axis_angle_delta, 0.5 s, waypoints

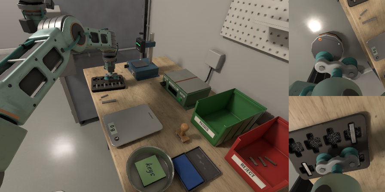R 711 -131 42, 0 0 -100, 57 -82 0, 40. L 457 -46 290, 0 0 -100, 0 -100 0, 40. Camera 84 -516 501, 75 22 -63, 32 -95 5

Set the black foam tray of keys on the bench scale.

right position: 0.0 0.1 -2.4; rotation: 0.03 -0.99 -0.12 0.1
left position: 0.0 0.0 0.0
